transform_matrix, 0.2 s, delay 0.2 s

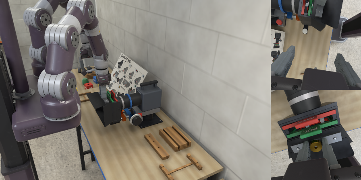R 309 91 242, 0 0 -100, -14 -99 0, 30. L 309 270 314, -1 -37 -93, -100 3 0, 94. Base. Camera -12 -923 823, 40 79 -47, 89 -45 1
right matrix: 0.990 -0.143 -0.004 0.309 -0.143 -0.990 0.001 0.091 -0.004 0.000 -1.000 0.242; gripper: 0.030
left matrix: -0.023 -1.000 -0.013 0.309 -0.928 0.026 -0.373 0.270 0.373 0.004 -0.928 0.314; gripper: 0.094
base: 0.000 0.000 0.000

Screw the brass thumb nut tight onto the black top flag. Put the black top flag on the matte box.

right matrix: 0.989 -0.149 -0.004 0.309 -0.149 -0.989 0.000 0.091 -0.004 0.000 -1.000 0.244; gripper: 0.040
left matrix: -0.023 -1.000 -0.013 0.308 -0.928 0.026 -0.373 0.270 0.373 0.004 -0.928 0.314
